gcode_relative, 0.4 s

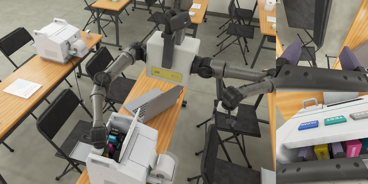R 698 -150 941, -1 -1 -100, -100 -9 1, 41. L 332 398 1103, 0 0 -100, 0 -100 0, 94. Base. Camera 1281 293 2009, -70 -29 -65, -40 92 2

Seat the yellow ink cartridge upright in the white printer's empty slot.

T1 G91 G1 X0.3 Y0.0 Z45.3
